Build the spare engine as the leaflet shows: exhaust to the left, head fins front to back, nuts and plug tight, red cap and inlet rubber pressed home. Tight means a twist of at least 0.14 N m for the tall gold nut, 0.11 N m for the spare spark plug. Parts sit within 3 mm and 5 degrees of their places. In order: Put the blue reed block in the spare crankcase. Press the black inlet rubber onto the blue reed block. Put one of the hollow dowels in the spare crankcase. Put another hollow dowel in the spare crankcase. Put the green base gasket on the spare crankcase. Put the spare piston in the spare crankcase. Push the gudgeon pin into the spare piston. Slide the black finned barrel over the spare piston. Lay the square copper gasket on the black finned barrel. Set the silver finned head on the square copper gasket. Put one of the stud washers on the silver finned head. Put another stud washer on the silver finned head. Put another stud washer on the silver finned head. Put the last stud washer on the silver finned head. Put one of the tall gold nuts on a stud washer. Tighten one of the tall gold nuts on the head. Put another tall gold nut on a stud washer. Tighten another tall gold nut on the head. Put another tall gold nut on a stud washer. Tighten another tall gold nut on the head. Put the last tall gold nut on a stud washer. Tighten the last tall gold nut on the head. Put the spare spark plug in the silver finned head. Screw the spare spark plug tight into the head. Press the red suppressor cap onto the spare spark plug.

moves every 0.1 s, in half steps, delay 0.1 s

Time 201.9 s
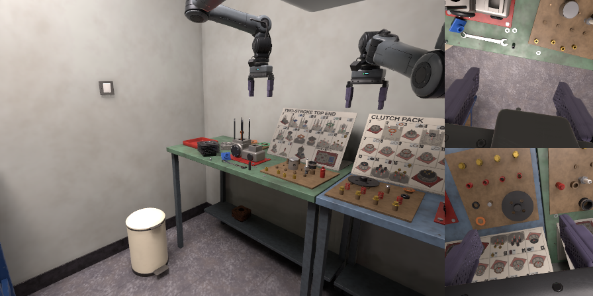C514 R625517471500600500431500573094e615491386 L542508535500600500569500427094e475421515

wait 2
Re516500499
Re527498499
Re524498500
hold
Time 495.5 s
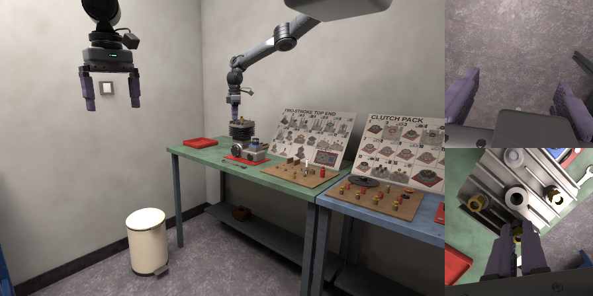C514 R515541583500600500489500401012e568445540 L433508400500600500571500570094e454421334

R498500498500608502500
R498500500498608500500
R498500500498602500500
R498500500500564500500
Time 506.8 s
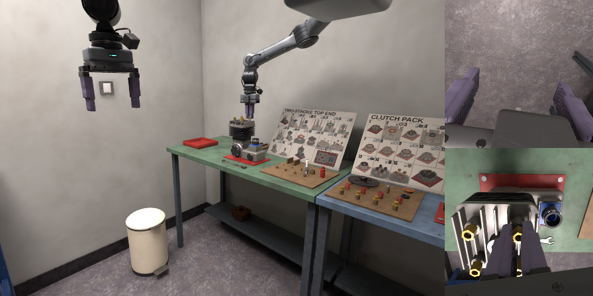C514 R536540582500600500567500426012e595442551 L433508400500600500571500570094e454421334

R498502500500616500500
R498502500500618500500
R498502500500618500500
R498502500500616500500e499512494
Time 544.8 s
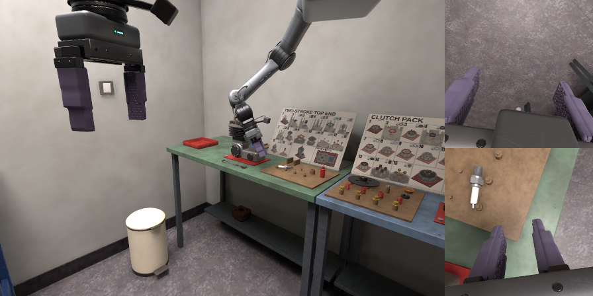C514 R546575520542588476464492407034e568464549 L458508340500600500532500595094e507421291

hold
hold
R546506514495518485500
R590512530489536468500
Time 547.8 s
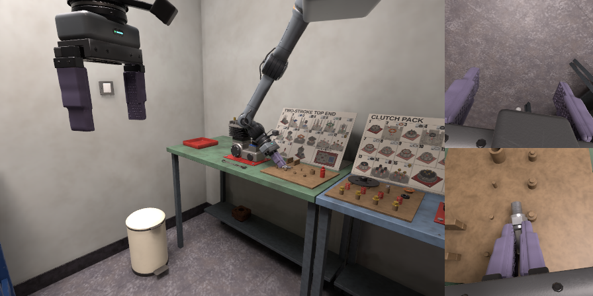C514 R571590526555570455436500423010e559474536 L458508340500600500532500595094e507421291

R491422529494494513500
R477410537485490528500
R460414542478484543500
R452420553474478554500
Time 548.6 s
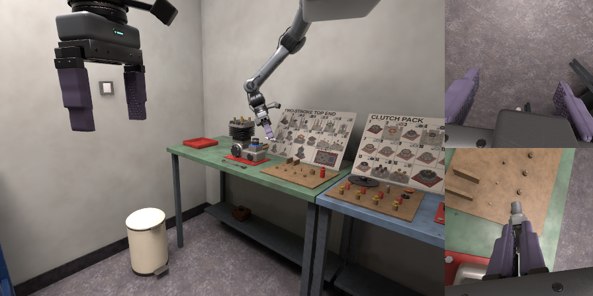C514 R556556546519583447476452416010e587439564 L458508340500600500532500595094e507421291

R446424568493470564500
R446424566499470565500
R446426566503470565500
R447428568507470566500
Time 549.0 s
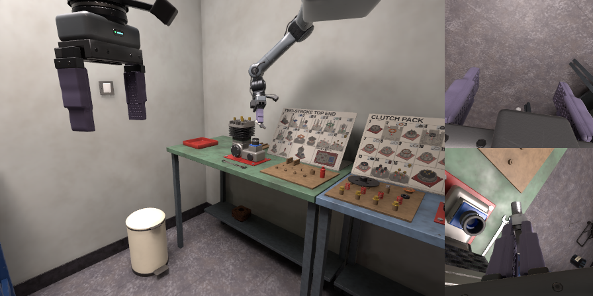C514 R543539561490583446522449417010e596427566 L458508340500600500532500595094e507421291

R447436568513472565500
R447450568517474564500
R447478568522474563500
R450506562522476559500
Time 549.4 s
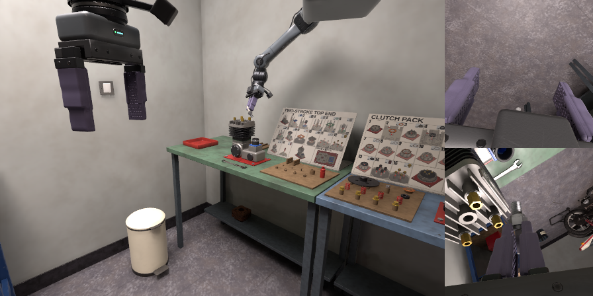C514 R531526576461577449560478423010e599422566 L458508340500600500532500595094e507421291

R469518539516486537500
R489520514
R500514502
hold
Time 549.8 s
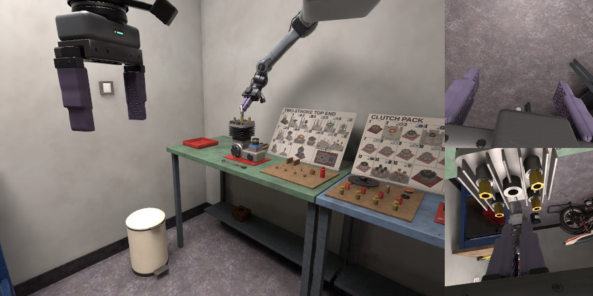C514 R526529583449571451569500428010e597426566 L458508340500600500532500595094e507421291

R500502500500500500500
hold
hold
R498510500
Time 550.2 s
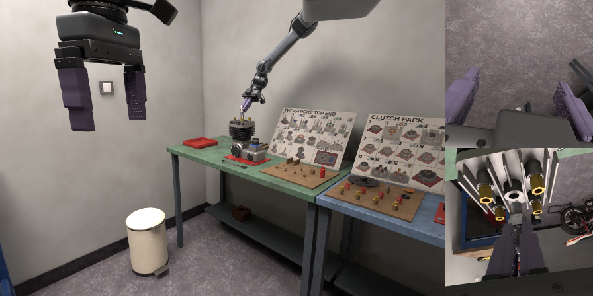C514 R526529583449571452569500428010e597427566 L458508340500600500532500595094e507421291

R498520500500500502500
R498520500
R500512500
R500508502e494498501
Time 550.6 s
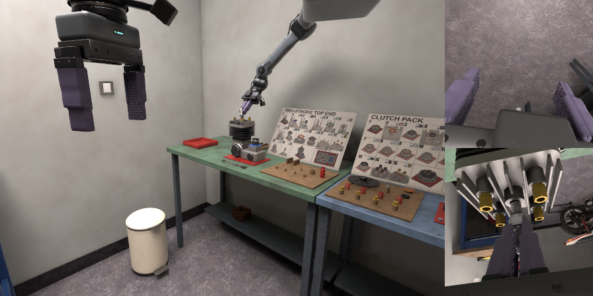C514 R525533583448570451569501428010e595430566 L458508340500600500532500595094e507421291

R502508500
hold
hold
hold
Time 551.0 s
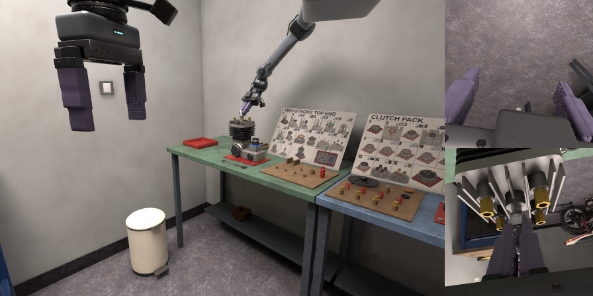C514 R525534583448570451569501428010e595429566 L458508340500600500532500595094e507421291

R502508500
R502514500
R502510500
R500506500
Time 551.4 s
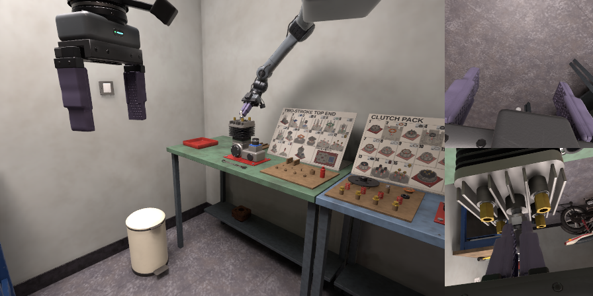C514 R525535583448570451569501428010e594431566 L458508340500600500533500595094e507421291

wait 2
R500504500502500498515
R500500500502500498524
R500484500
R500470500506496501500
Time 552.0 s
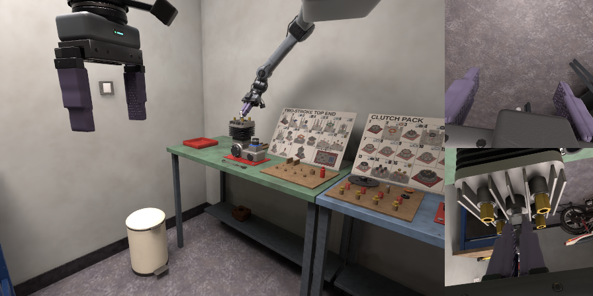C514 R525534583448570451569501428021e594429566 L458508340500600500532500595094e507421291

R500476500527474509500
R498490498548450515500
R496498497554438518500
R500500500554432516500
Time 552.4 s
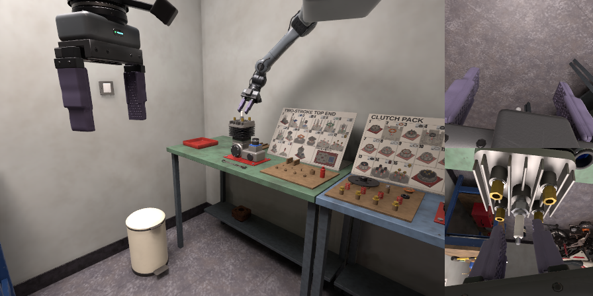C514 R525531583455579458587526458034e597424567 L458508340500600500532500595094e507421291

R500500500552430513500
R498498500549428513500
R500498500545426508500
R500498500544424506500
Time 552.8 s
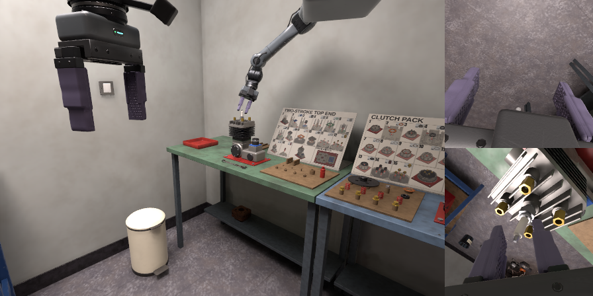C514 R525531583468590470589539522034e596422567 L458508340500600500532500595094e507421291

R498498498540422505500
R500498498538422503500
R500498500535420498500
R498498500533418496500
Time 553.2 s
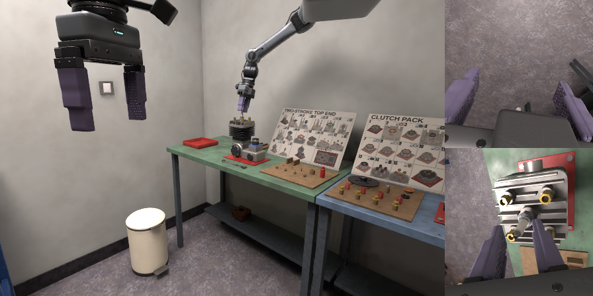C514 R525530583481597482557525578034e594421567 L458508340500600500532500595094e507421291

R498498500530418493500
R502496500526418490500
R500496500522416488500
R500500500519422487500
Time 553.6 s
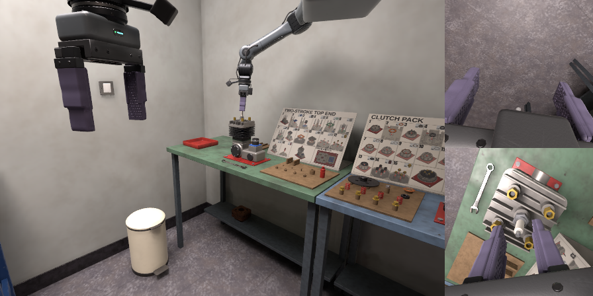C514 R525529583496600495498505600034e589423568 L458508340500600500532500595094e507421291

R498520500512452492500
R500540500505484497500
R502548498e480516499
R500542500e482512499
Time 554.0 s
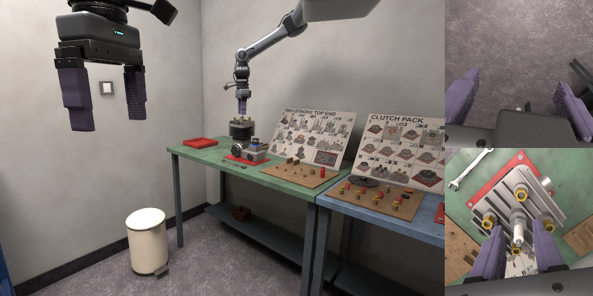C514 R525537582500600500477500597034e585426567 L458508340500600500532500595094e507421291

R498526500
R502512500
R502504500
hold
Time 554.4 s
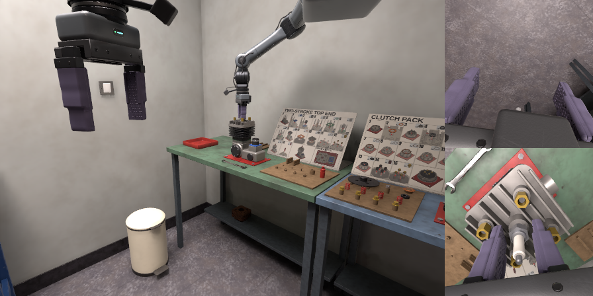C514 R525540582500600500477500597034e583427567 L458508340500600500532500595094e507421291

hold
R500500500500500500466
hold
hold
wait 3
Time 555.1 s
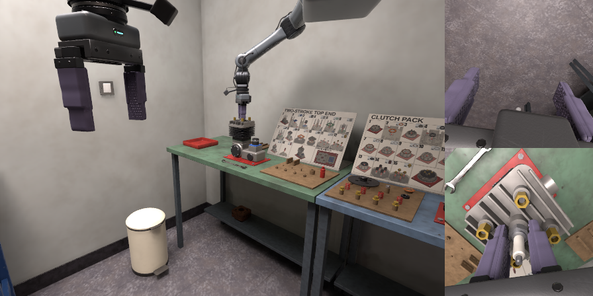C514 R525540583500600500477500597020e583427567 L458508340500600500532500595094e507421291

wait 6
R498502500
R498504500500506500500
R498504500500546500500
R500504500500588500500
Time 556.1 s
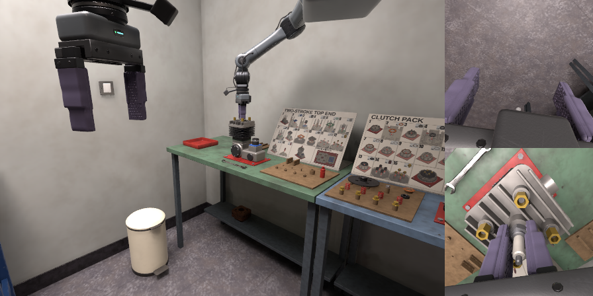C514 R525540583500600500484500599020e583428567 L458508340500600500533500595094e507421291

R500504500500606500500
R500504500500610500500
R498504500500610500500
R498504500500610500500
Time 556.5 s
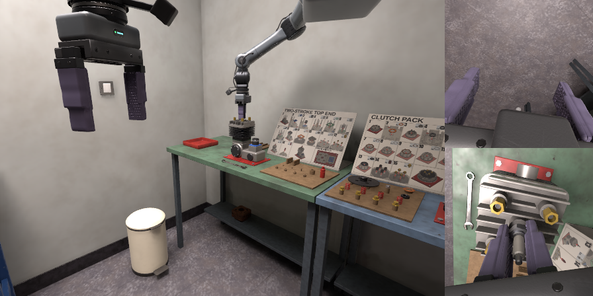C514 R525540582500600500559500581020e584429567 L458508340500600500532500595094e507421291

R500504500500608500500
R500504500500610500500
R500504500500610500500
R500504500500610500500e498502500
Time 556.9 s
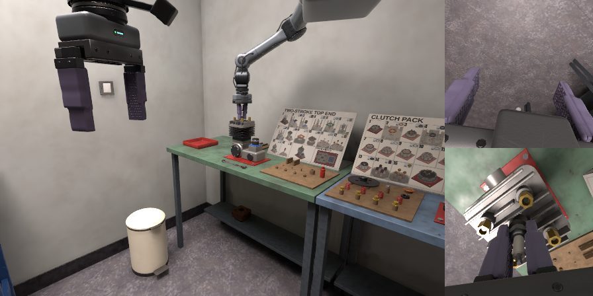C514 R525540582500600500599500510020e585431566 L458508340500600500532500595094e507421291

R500504500500610500500
R500504500500610500500
R500502500500608500500
R500502500500608500500
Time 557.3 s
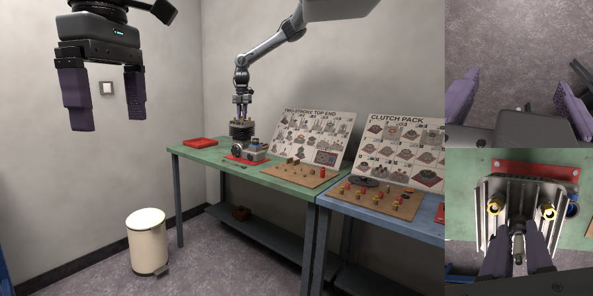C514 R525540582500600500574500433020e585432566 L458508340500600500532500595094e507421291

R500502500500610500500
R500502500500610500500
R500502500500608500500
R500502500500608500500
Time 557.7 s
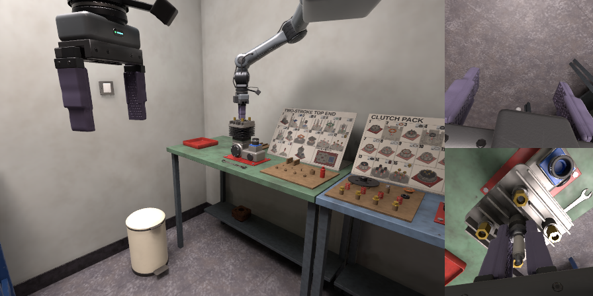C514 R525540582500600500499500400020e586433566 L458508340500600500532500595094e507421291

R500500500500608500500e500498500
R500500500500608500500
R500500498500608500500
R500500498500602500515
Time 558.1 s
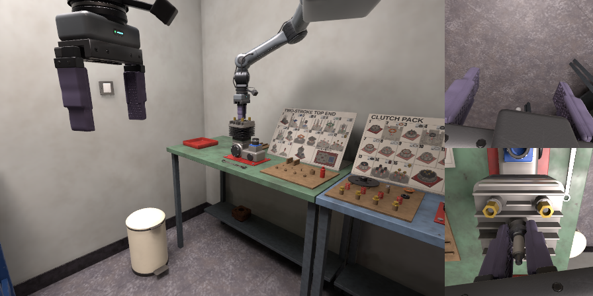C514 R525540583500600500426500433020e586434566 L458508340500600500532500595094e507421291

R500500498500568500509
R500500498500522500500
R500500498500460500500
R500500500500408500500
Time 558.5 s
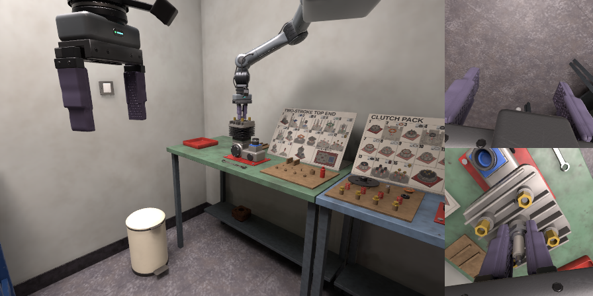C514 R525541582500600500407500463028e586434565 L458508340500600500532500595094e507421291

R500498502500388500500
R500498500500386500500
R500500500500386500500
R500500500500386500500
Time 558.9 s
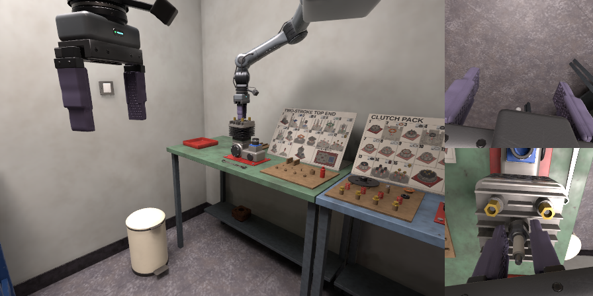C514 R525540582500600500466500406029e586433566 L458508340500600500532500595094e507421291

R500500500500386500500
R500500500500386500500
R500500500500388500500
R500500500500388502500
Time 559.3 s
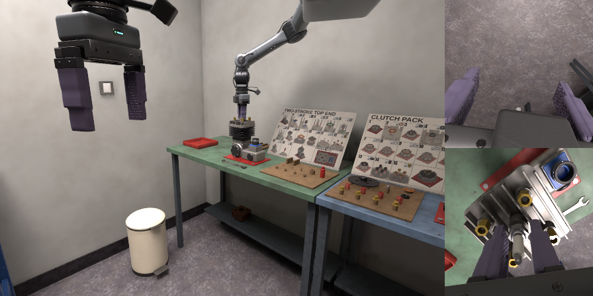C514 R525540582500600500551499414029e585432566 L458508340500600500532500595094e507421291

R500500500500386500500e495486503
R500500500502386500500
R498500502500386502500
R502502500500386500500
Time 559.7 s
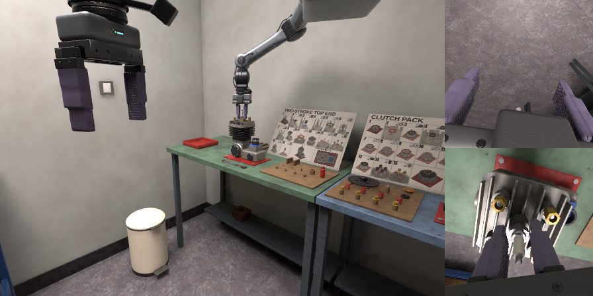C514 R525540582500600500599500484029e584430567 L458508340500600500532500595094e507421291

R500500500500386500500
R500498500500386500500
R500500500500386500500
R500500500500388500500
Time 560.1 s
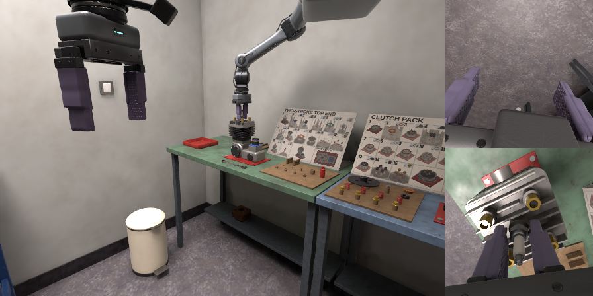C514 R525540583500600500575500566029e584429567 L458508340500600500532500595094e507421291

R498500500500386500500
R500500500500386500500
R500500500500386500500
R500500500500386500500
